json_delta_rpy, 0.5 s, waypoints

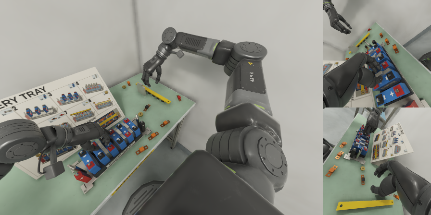R 474 -361 182, 0 1 -100, 20 98 1, 34, tips 15 23 125, 23 71 126, 7 72 126, -10 40 66, -21 39 59. L 366 -9 102, 3 0 -100, -12 99 0, 18, tips 15 -30 124, 24 -64 125, 5 -63 125, -10 -42 56, -22 -41 52. Base. Head -42 45. Camera 85 -56 531, 48 -47 -74, -67 -74 4

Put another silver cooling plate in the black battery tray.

{"right": {"position": {"x": 0.0, "y": 0.1, "z": -0.1}, "rotation": {"roll": -0.3, "pitch": 0.0, "yaw": -0.4}, "thumb": {"thumb_x": 0.1, "thumb_y": 0.3, "thumb_z": 0.0}, "index": {"index_x": 0.0, "index_y": -0.4, "index_z": 0.0}, "middle": {"middle_x": 0.0, "middle_y": 0.1, "middle_z": 0.0}, "ring": {"ring_x": 0.0, "ring_y": 0.1, "ring_z": 0.1}, "little": {"little_x": 0.1, "little_y": -0.5, "little_z": 0.3}}, "left": {"position": {"x": 25.1, "y": 67.6, "z": 38.1}, "rotation": {"roll": -0.1, "pitch": 0.6, "yaw": -6.1}, "grip": 0.23, "thumb": {"thumb_x": 0.2, "thumb_y": 2.1, "thumb_z": 0.0}, "index": {"index_x": 0.0, "index_y": -2.8, "index_z": 0.0}, "middle": {"middle_x": 1.0, "middle_y": -2.4, "middle_z": 0.0}, "ring": {"ring_x": 0.1, "ring_y": 3.6, "ring_z": 6.7}, "little": {"little_x": 0.5, "little_y": 1.5, "little_z": 5.0}}, "base": {"forward": 0.0, "left": -0.5, "turn_left": 0.0}, "head": {"pan": 0.2, "tilt": 0.0}}
